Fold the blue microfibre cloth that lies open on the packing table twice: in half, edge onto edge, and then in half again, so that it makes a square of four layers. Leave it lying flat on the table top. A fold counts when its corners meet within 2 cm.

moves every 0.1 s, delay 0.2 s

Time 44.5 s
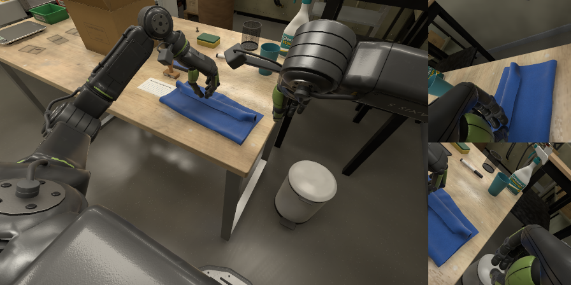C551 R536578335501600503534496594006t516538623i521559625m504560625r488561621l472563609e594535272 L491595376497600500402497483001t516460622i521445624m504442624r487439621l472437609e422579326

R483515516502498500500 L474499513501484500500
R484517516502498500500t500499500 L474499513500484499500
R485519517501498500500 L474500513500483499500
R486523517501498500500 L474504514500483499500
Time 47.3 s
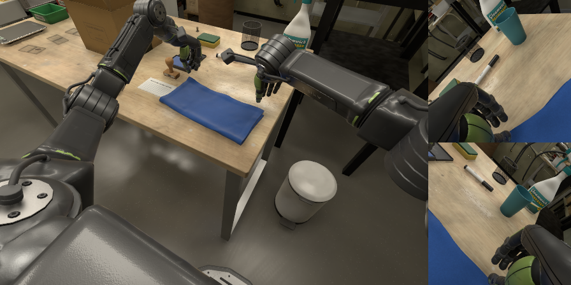C551 R536598377502600507527493596012t515533624i521560625m504560625r488561621l472563609e570548284 L480598415500600500429500430012t515467624i521440626m504440625r487439621l472437609e435573333

hold
R500498497
L500498497
hold
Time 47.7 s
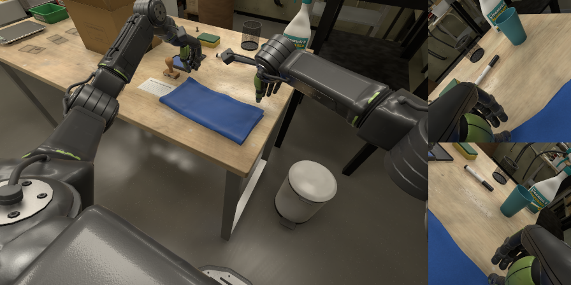C551 R536598376502600507527493596012t515533624i521560625m504560625r488561621l472563609e570548284 L480598415500600500429500430012t515467624i521440626m504440625r487439621l472437609e435573333

hold
hold
R500506497496502505500t500488500i500512500m500512500r500511500l500510500 L499506496499498500500t500511500i500489500m500488500r500489500l500490500
R500514496493503510500t500485500i500515500m500516500r500514500l500512500 L498513493499497501500t500515500i500485500m500485500r500486500l500489500
R499518497494502507500l500512500 L498517494499498501500r500489500l500489500
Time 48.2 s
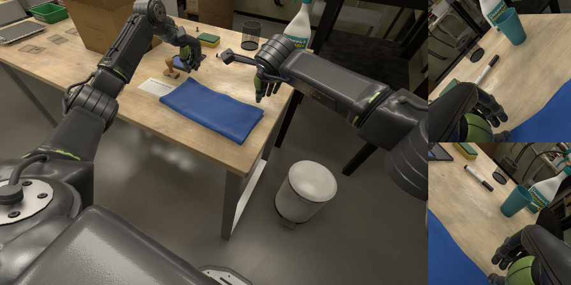C551 R536598376502600507527493596012t515533624i521560625m504560625r488561621l472563609e570548284 L480598414500600500429500430012t515467624i521440626m504440625r487439621l472437609e434573333

R500518498498501503500r500506500l500507500 L499517496r500494500l500492500
R500515497 L499514497
R501510497500500500500 L500510497
L500504498
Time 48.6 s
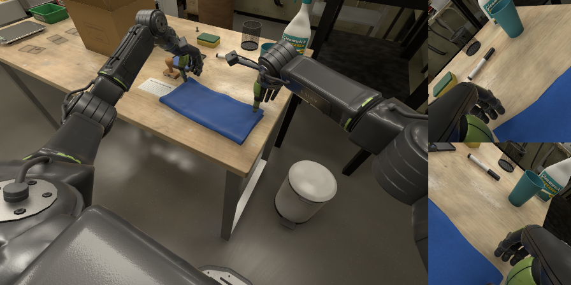C551 R535606375492600499530503595041t515519624i521575625m504575625r488575621l472576609e568552284 L479605412499600499431498428040t515481624i521425626m504425625r487426622l472425610e432577331

R500500498
hold
hold
R500499497t500506500i500495500m500495500r500495500l501495500 L500499497t500494500i500505500m500505500r500505500l500504500
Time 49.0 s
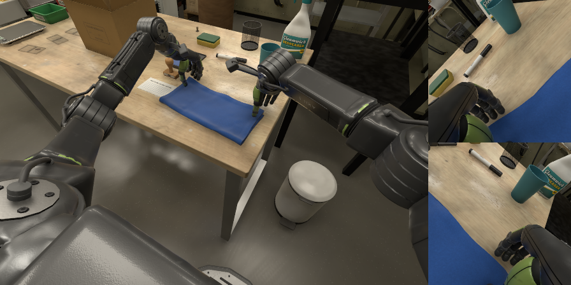C551 R535609375492600499530504595042t515518624i521575625m504576625r488576621l472577609e569554284 L479608412499600499431498428042t515482624i521425626m504425625r487425622l472422610e432578330

R499499495 L499499496
R500499495i500495500r500495500l500496500 L497499496i500506500m500505500r500505500l500504500
R500498495t500504500i500495500m500495500r500495500l500496500 L497498496t500496500i500506500m500506500r500505500l500504500
R499498495t500504500i500495500l500496500 L498498496t500496500i500506500m500505500r500505500l500504500
R499498494t500504500i500495500m500495500r500496500l500495500 L498499495t500496500i500506500m500506500r500505500l500505500
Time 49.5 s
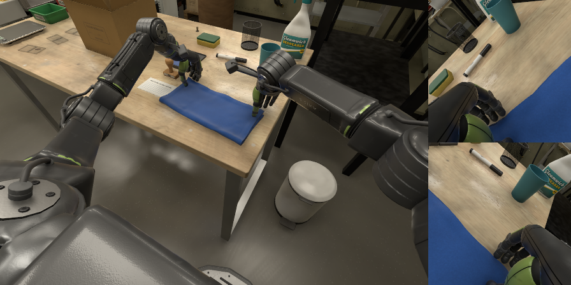C551 R535609374492600499530504595032t515524624i521570625m504571625r488571621l473573609e570554284 L478609411499600499431498428031t515476624i521430626m504430625r487429622l472426610e431579330

R499498494t500504500i500494500m500495500r500496500l500495500 L498499495t500496500i500506500m500506500r500505500l500505500
R500498495t500504500i500495500r500496500l500495500 L498498496t500496500i500506500m500506500r500505500l500505500
R499498495t500504500i500494500m499495500r500496500l500494500 L498497496t500496500i500506500m500506500r500505500l500506500
R499498495t500504500i500494500m499495500r500496500l500494500 L497498496t500496500i500506500m500506500r500505500l500506500
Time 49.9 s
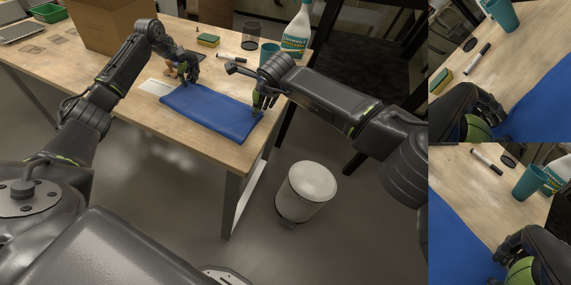C551 R534608372492600499530503595022t515528624i521564626m505565625r488566621l472567609e571554283 L477609410499600499431498428020t515472624i521437626m504437626r487436622l472431610e429579329

R499498495t500505500i500494500m500495500r500496500l500494500 L497498496t500495500i500506500m500506500r500505500l500506500
R499498495t500505500i500494500m500495500r500495500l500494500 L498498496t500495500i500507500m500506500r500505500l501506500
Rt500505500i500494500m500495500r500495500l500494500 L499498496t500495500i500507499m500506499r500505500l501506500
R501499497t500505500i500494499m500495500r500495500l500494500 Lt500495500i500507498m500506499r500505500l500506500
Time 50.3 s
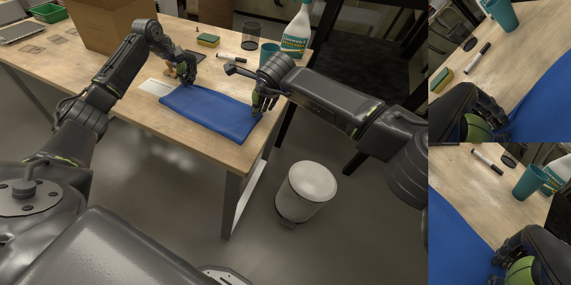C551 R534608371492600499530503595010t515533624i521557626m504560625r488561621l472560609e573553283 L476608409499600499431498428008t515467624i521444626m504444626r487442622l472439610e428579328

R501499498t500505500i500493499m500495500r500495500l500494500 Lt500495500m500506500r500505500l500506500
Rt500505500m500495500r500495500l501494500 Lt500495500i500503499r500505500l500506500
Rt500506500m500495500r500495500 Lt500493500r500505500l500505499
Rt500507500m500495500r500495500 Lt500492499
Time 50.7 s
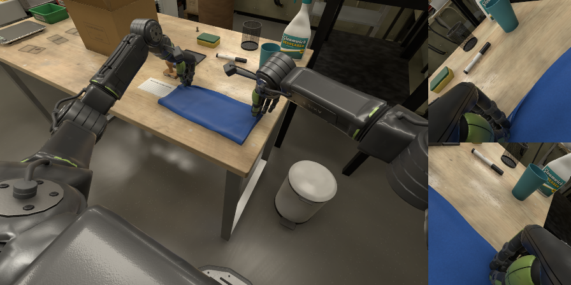C551 R534608370492600499530503595000t515538625i521550625m504554625r488555622l472553610e573553283 L475608409499600499431498428000t515462625i521451625m504451626r487448622l472446610e427579328

Rt500507499m500496500r500495500 Lt500492499
Rt501507497m500498499r500497500 Lt501492497m501503498
R500497498t501515495i499491497m501495498 L500497499t502486494i499507497m501504497
R500492498t502520493i498488495m501494497 L500491499t502480493i498512496m501505497
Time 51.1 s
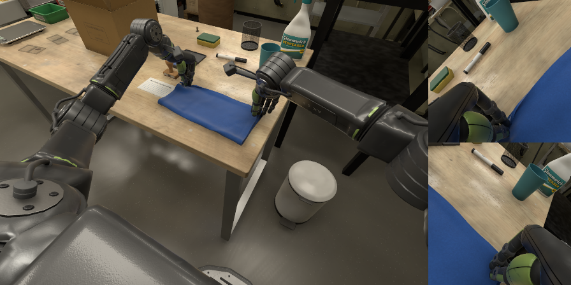C551 R534608370492600499530504595000t515541626i522551626m504549626r488548622l473548610e573553283 L476608409499600499431498428000t514459626i522450626m504452626r487453622l472451609e427579328

R501486499t502520493 L501485499
R502485502i498488495 L503480501
R503487506 L506479503
R503492509t501501499i500497499m500501499r500502500l500501500 L508483505
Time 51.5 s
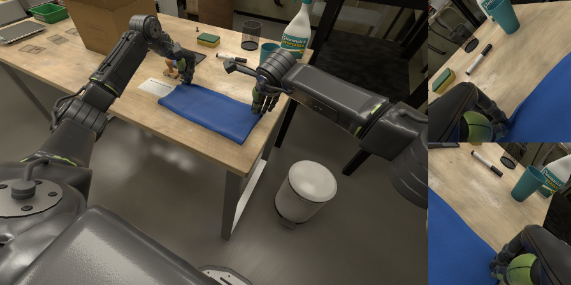C551 R534605370492600499530504595000t514544625i521551626m504548626r488547622l473548610e573552283 L476605409499600499431498428000t514456625i521449626m504453625r487453622l472451609e427578329

R504496510t501499499i500499499m500503499r500504500l500504500 L508488506
Rt501500499 L505493504
R501498500t501507497i500496498m500500499 Lt501501499i500501499m500497499r500496500l500496500
R500498498t502518493i499490496m500496498
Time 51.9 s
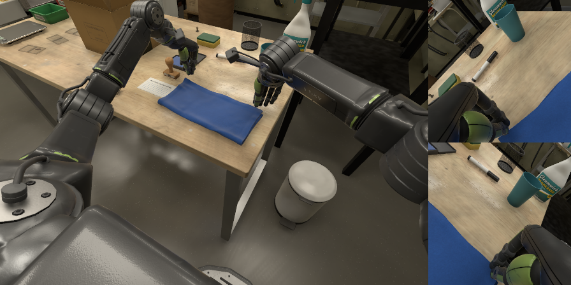C551 R535602375492600499530504595000t514542625i521551626m504549625r488549622l473550610e569550284 L478598411499600499431498428000t514456625i521449626m504453626r487453622l472451609e432574332

hold
Lt501486495i499509497m500502499
Rt503514495i499491497l500501500 L500499498t502483494i499510497m500503499
R500501498t502505498i499498499m500503500r499506501l499506500 L496502496501498500500t501493497i500502499m500496500r500494501l499494501
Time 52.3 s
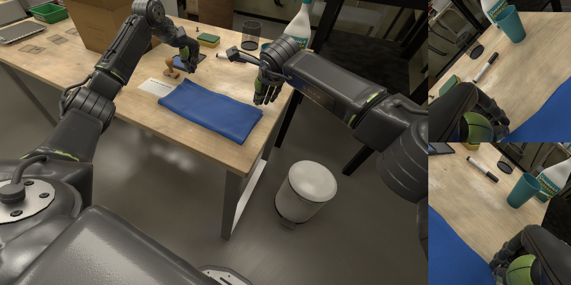C551 R535602375492600499530504595000t514545624i522551626m504550625r488551622l473552610e569550284 L479598412499600499431498428000t515458624i521448626m504450625r487449622l472448609e432574332

R499503498499500501500t501487501i500512501m499516501r500512500l498516501 L493505493501497499500t501513500i500488500m500483502r500488500l499484502
R499508498t501474501i500522500m499525502r500523501l500518500 L494512493501498499500t501525501i500481500m500481501r500477501l500480501
R500511498499500500500t501475501i501518500m501519500r501518500l500514500 L496517495t500525501i501480500m500480500r501482500
R501512499i500514499m501511499r500512499l501509499 L499517497500499500500i500486499m500488499r500488499l501492499
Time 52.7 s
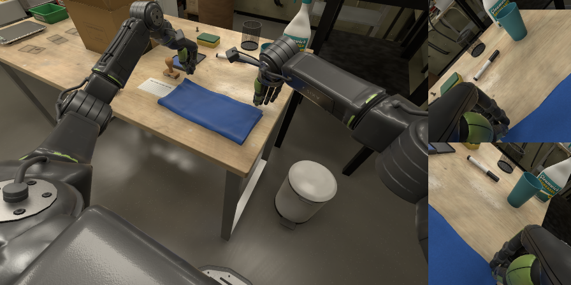C551 R535603375492600498530504595000t514543624i521554626m503554625r487556622l472559610e568551284 L477599411500600500432499426000t515456623i522446626m504445625r487444622l471441610e430576331

R501510499i499506499m501504499r500505499l501507499 L500514499r500495499l501494499
R500507498 L501511499
R500505498r500501500l500503500 L501508498t500501500r500499500
L500503498
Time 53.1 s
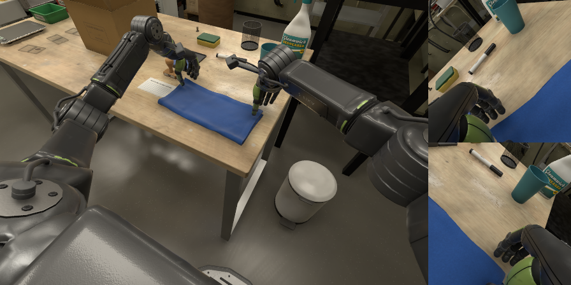C551 R535608375492600497530505595040t515519625i521574625m504575625r488575622l472575609e567553284 L476607410500600500433500425040t515481624i522425625m504425625r487425622l472425610e428579328

hold
hold
hold
R500501498 L501501499
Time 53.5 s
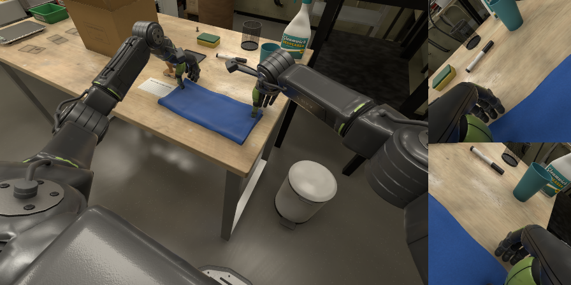C551 R535610375492600497530505595042t515519625i521575625m504575625r488576622l472578609e567554284 L476609410500600500433500425042t515482624i521424625m504425625r487424622l472422609e428580328

R500503498 L501502499
L500502498
Rt500499500 L500500498
hold
Lt501501500
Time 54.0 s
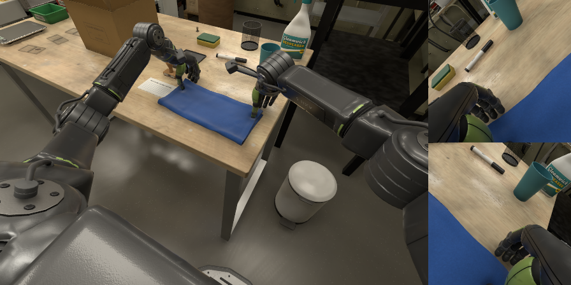C551 R535610375492600497530505595042t515519624i521575625m504575625r488576622l472578609e567555284 L476610410500600500433500425042t515482624i521424625m504425625r487424622l472422609e428581328

Rt500505500i500496500m500495500r500495500l500496500 Lt501495500i500504500m500505500r500505500l500505500
R500500497 L499500498
R500500495i500496500m500495500r500495500l500496500 L499500497t500495500i500504500m500505500r500505500l500505500
R500500495501500500500t501505500i500496500m500495500r500495500l500496500 L498500496t500496500i500504500m500505500r500505500l500505500
R500500495t501504500i500496500m500495500r500495500l500495500 L498500496t500496500i500504500m500505500r500505500l500505500
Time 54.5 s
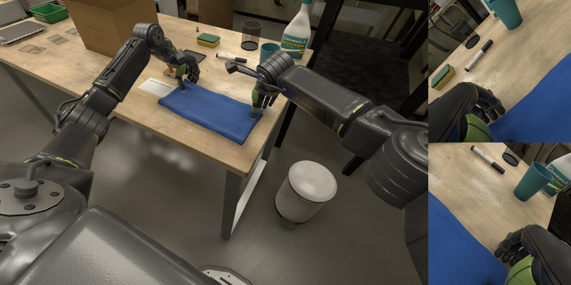C551 R534610375492600497530506595037t514521624i521573625m504572625r488572622l472575609e567555284 L476610410500600500433500425036t515479624i521427625m504428625r487428622l472426609e428581328

R500500495502500498500t501504500i500496500m500495500r500495500l500495500 L498500496t500496500i500504500m500505500r500505500l500505500
R499500495502500497500t500504500i500496500m500495500r500495500l500495500e501504500 L498500496t500496500i500504500m500505500r500505500l500505500
R499500495502500497500t500504500i500496500m500495500r500495500l500495500 L498499496t500496500i500504500m500505500r500505500l500505500
R499500495502501497500t500504500i500496500m500495500r500495500l501494500 L498499496t500496500i500504500m500505500r500505500l500505500
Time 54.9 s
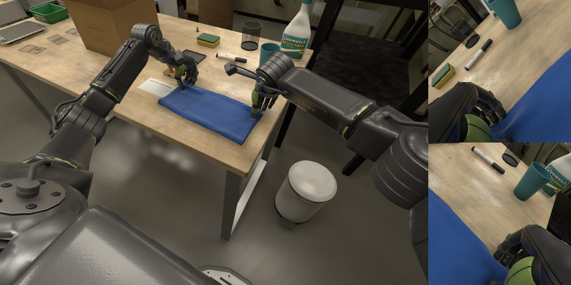C551 R534610374493600498530504595026t515526624i521568625m504566625r488566622l472570609e569554284 L475610409500600500433500425026t515474624i521432625m504434625r487434622l472432609e426581327

R500500495502501498500t500504500i500495500m500495500r500495500l501494500 L498500496t500497500i500504500m500505500r500505500l500506500
R500500495502500499500t500504500i500495500m500495500r500495500l500494500 L498500496t500497500i500504500m500505500r500505500l500505500e495498498
R500500495t501504500i500495500m500495500r500495500l500494500 L498499496t500497500i500504500m500506499r500506500l501506500
R500500495t500504500i500495500m500495500r500495500l500494500 L498499496t500497500i500505500m500506499r500506500l501506500
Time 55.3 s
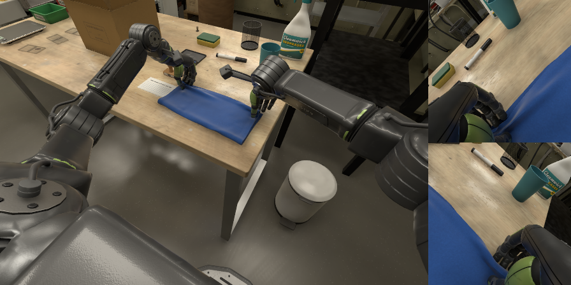C551 R533609372497600501531500595016t514531624i521563625m504560625r488560622l473563609e571554284 L474610408500600500433500425015t515468624i521436625m504440626r487440622l472438609e425581326

Rt500504500i500495500m500495500r500495500l500494500 Lt500497500i500505500m500506499r500506500l500506500
Rt500504500i500494500m500494500r500495500l500494500 Lt500496501i500505500m500506500r500506500l500505500
Rt500504500i500494499m500494499r500495500l500494500 Lt500496500i499506499m500506499r500506500l500505500
Rt500505500i500493499m500493499r500494500 Lt500494500i499507500m500507499
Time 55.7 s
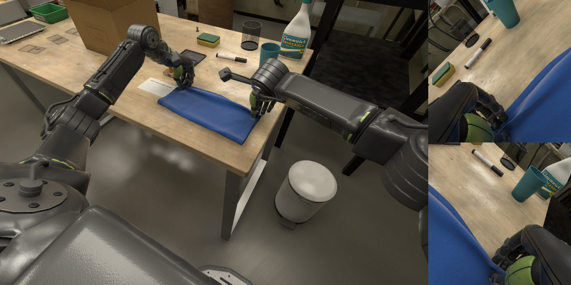C551 R533610371497600502530499595006t515535624i521558626m504555626r488554622l472555610e572554283 L473610407500600500433500425009t515466624i522441626m504444626r487447622l472446609e423581326

Rt500501500i500493499 Lt500494499i500507499m500504498
Ri500493499m501497499 Lt500497499i500508499
Rt500504499i500493498m501496498 Lt500494498m501504498
Rt500512497m501495497 Lt501488497i499507498m501506498
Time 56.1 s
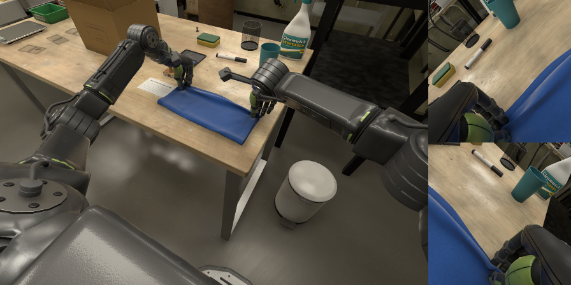C551 R533609371497600502530499595003t515535625i521555626m503552627r487548622l472549610e572554283 L473610407500600500433500425005t515465626i521445627m503446627r487452622l472450609e423581326

Rt501518495i499492497m501493497 Lt501482494i499509496m501507497
R501500497t501522493i498490496m501492496 L499500498t502478493i499511496m500508497
R500495497 L499495498
R499489496 L498489497
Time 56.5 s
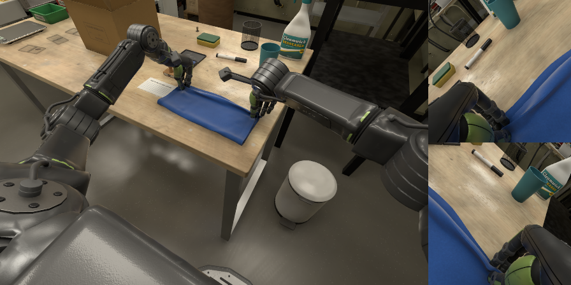C551 R533609371497600502530499595002t516535625i522553626m504551627r487547622l472549610e572554283 L473610407500600500433500425003t515465625i521446626m504447627r487453622l472451609e423581326

R498484494 L497483494i498512495m501508496
R497480492m500491496 L496478492
R496479491 L495478491t502479493
R496482491 L494481491
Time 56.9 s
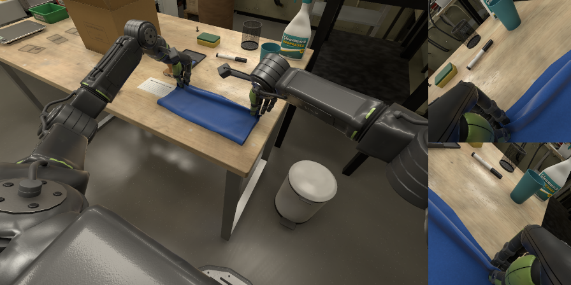C551 R532606370497600502530499595001t516537625i520554626m504552627r487547622l472549610e573552283 L473606405500600500433500425001t515463625i522446627m503447627r487453622l472451609e422579325

R498489494i500488496 L497489494t502480493
Li499513495
hold
Rt501520493i499488495
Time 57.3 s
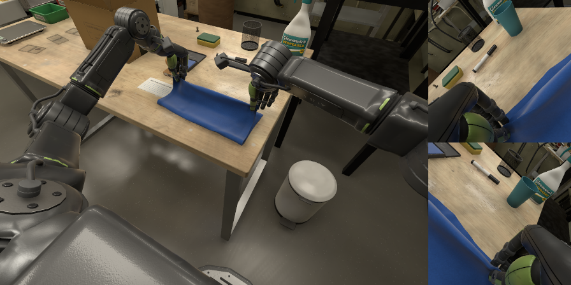C551 R531599367497600503530498595000t515537625i521554627m503551627r488547622l472549610e575548283 L471599403500600500433500425001t515463625i521445627m503447627r487453622l472451609e419577325

hold
hold
R496487492 L496489494
R491475486 L492480488
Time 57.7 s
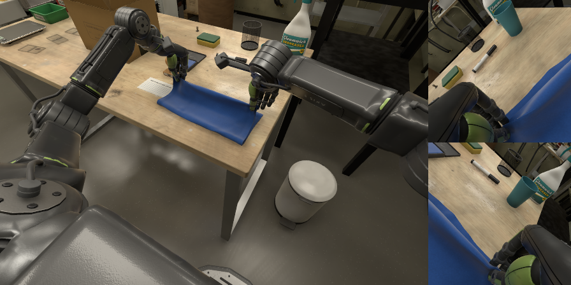C551 R531599367497600502530499595000t516537625i522554627m503551627r488547622l472549610e574548282 L471599403500600500433500425001t515463625i520445627m503447627r487453622l472451609e419577325

R486469478 L487476481
R482470471 L482476475
R478475466 L479480470
R477482464499500500500 L479486467
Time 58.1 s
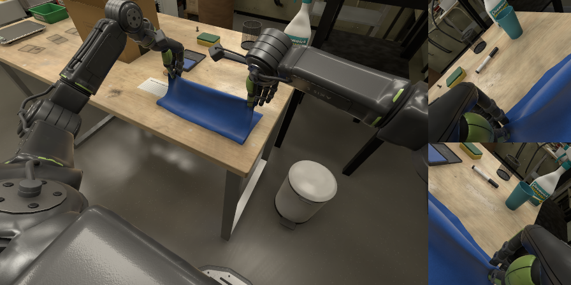C551 R527590362497600503530498595000t517538625i522554627m503551627r487547622l472549610e576543282 L467593398500600500434500425001t515463625i520445627m503447627r487453622l472451609e414575323

R481489468e498495500 L482492470
R487495476e497499501 L487495478
R499499495e498502501 L499498496
R511501515 L510500514
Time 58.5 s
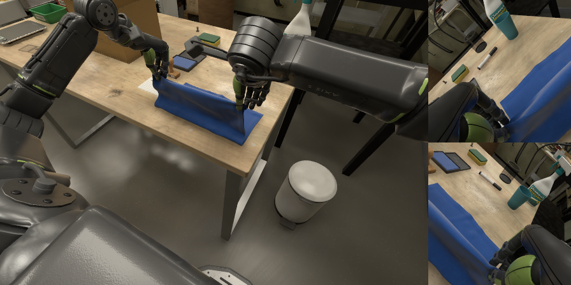C551 R518582348497600503531498595000t517538625i522554627m503551627r488547622l472549610e577538281 L459586386500600501434501425001t515463625i520445627m503447627r487453622l472451609e401569315

R520506528 L517504525
R523512532 L520508528
R521520529 L519516526
R517527525 L515523521
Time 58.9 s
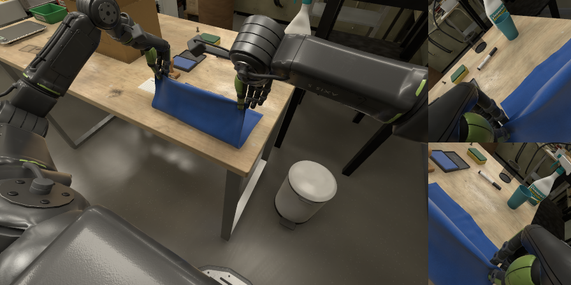C551 R521583353497600502531499595000t517538625i522554627m503551627r488547622l472549610e577539282 L462587390500600500433500425001t515463625i520445627m503447627r487453622l472451609e406571318

R514532520 L511527516
R511533515 L509528513
R508528510 L507524509
R506522506 L505518505
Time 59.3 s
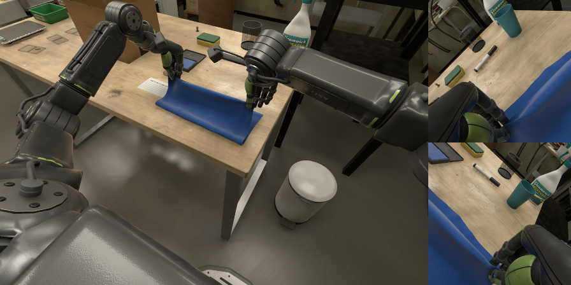C551 R528595364497600501530500595000t517538625i522554627m503551627r488547622l472549610e575546282 L468597400500600499433499425001t515463625i520445627m503447627r487453622l472451609e416576324

R504517503 L503513502
R502512501 L502509501
L501504500
R501501499
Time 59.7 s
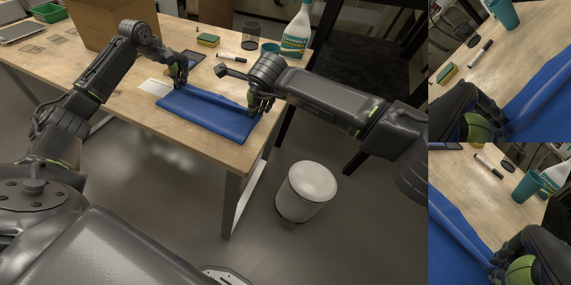C551 R530606368497600501530500595000t517538625i522554627m503551627r488547622l472549610e573551283 L470607403500600500433500425001t515463625i520445626m503447627r487453622l472451609e419579324

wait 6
L500499499
hold
hold
hold
hold
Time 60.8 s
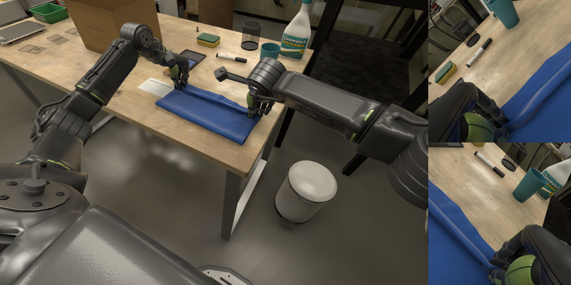C551 R531608368497600502530499595000t517538625i522554627m503551627r488547622l472549610e573552283 L471608404500600500433500425001t515463625i520445626m503447627r487453622l472451609e419580324

Rt500516494i498490496m501494496r500503500l500502500 Lt502483494i500510496m501506497r500498500l499498500
Rt499502498i499502499m501507499r499511501l498510501 Lt501497498i501498499m501494499r500492500l498491501
Rt498486499i499516499m501518499r499522502l499522501 Lt500513499i500486499m501480500r499474502l499479501
Rt498480500i499514499m501522500r500521500l500522500 Lt500519499i500480499m501477500r500475500l500478500
Rt499479500i499519499m501515499r501514499l502517499 Lt500521500i499481499m501483499
Rt500490500i500510500m500510499r501509498l501510499 Lt500511500i500490500m500494499r501493498l501491499
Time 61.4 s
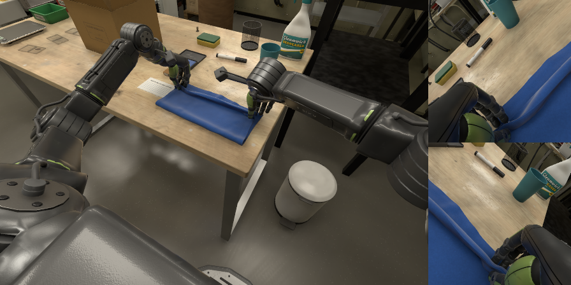C551 R531608368497600502530499595015t516532624i521563626m504562626r487562623l470564611e573553283 L470608404500600500433500425016t515468624i521438626m504435627r487437623l471437611e419580324

Rm500504499r500506499l501505499 Lt500503500i500498500m500500499l501494499
hold
Rt500501500r500502500 Lr500499500
Ri500499500
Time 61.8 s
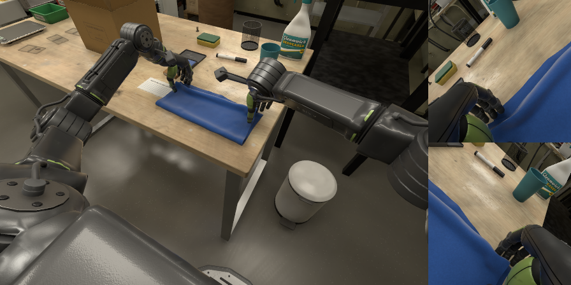C551 R531608368497600502530499595043t515518624i521576626m504575625r487574621l472578609e573553283 L470608404500600500433500425043t515482624i521424625m504424626r487425621l472423609e419580324

R502498500 L502498500
R504497503 L504497503
R506497508 L507497508
R510498514 L510497514
R511496515 L511495516
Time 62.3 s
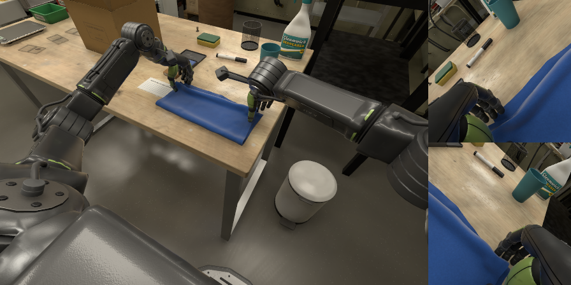C551 R531607369497600502530499595042t515518624i521575626m504575625r487576621l473578609e573552283 L471608405500600500433500425042t515482624i521425625m504425626r487424621l472422609e420580325

R510492513 L510492514
R507486508 L507486508
R502479501501500500500 L503479501
R500480497 L499480497
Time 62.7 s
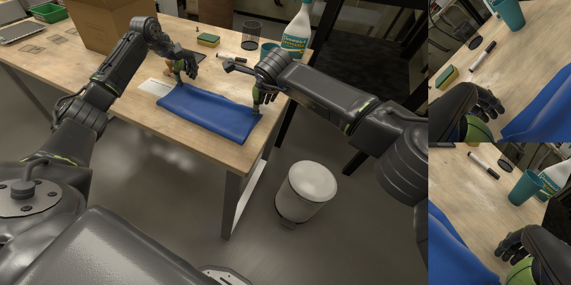C551 R536606375497600501530500595042t515518624i521575626m504575625r487576621l473578609e568552284 L475607412500600499433499425042t515482624i521425625m504425626r487424621l472422609e428578329

L499488497
hold
R500500499
R500499499
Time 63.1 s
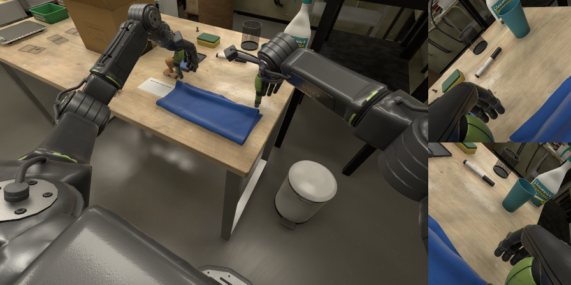C551 R536599376497600502530499595042t515518624i521575626m504575625r487576621l473578609e569549284 L476600412500600500433500425042t515482624i521425625m504425626r487424621l472422609e430575331

hold
R497499496500502500500 L496500493501498500500
R491501493500504500500 L490502485500495500500
R488507491500505500500 L488507481500495500500
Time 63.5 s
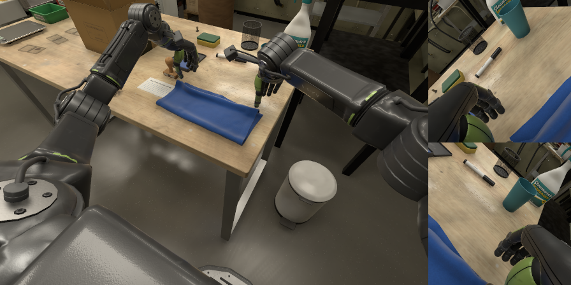C551 R536600376497600502530499595042t515518624i521575626m504575625r487576621l473578609e568549284 L476600412500600500433500425042t515482624i521425625m504425626r487424621l472422609e430575331

R490515491500504500500 L490514484500496500500
R495519493500502500500 L495518490
R499516497 L499516496
R501510498 L501510498
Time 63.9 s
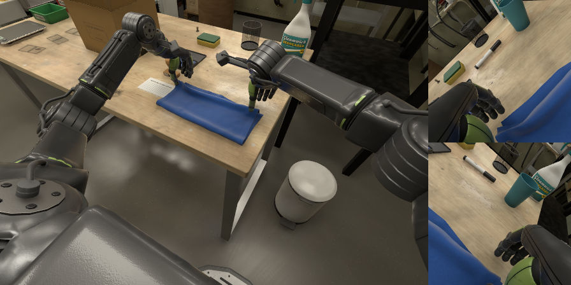C551 R532604374497600502536499593042t515518624i521575626m504575625r487576621l473578609e567550285 L472604406500600500439500421042t515482624i521425625m504425626r487424621l472422609e421579326

R501503498
L500499498
hold
hold
